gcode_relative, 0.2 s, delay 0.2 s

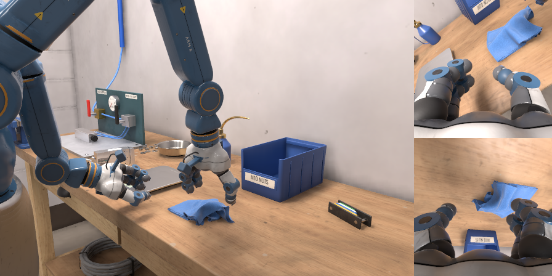R 244 -520 100, 19 -9 -98, 60 80 5, 83, tips 0 -54 116, 15 52 118, -16 52 118. L 333 -338 64, 45 -79 -41, -88 -33 -34, 30, tips 0 27 116, 15 -25 118, -15 -25 118. Camera -481 -541 385, 97 4 -23, 4 -100 0

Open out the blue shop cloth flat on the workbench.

T1 G91 G1 X5.5 Y-4.3 Z-2.3 A1.5 B-0.2 C-8.1 S48.8
T1 M100 (thumb) 0.0 6.7 0.1
T1 M100 (index) 0.0 -8.6 0.1
T1 M100 (middle) 0.0 -7.5 0.0
T2 G91 G1 X0.0 Y0.0 Z0.0 A0.0 B0.0 C0.0 S29.3
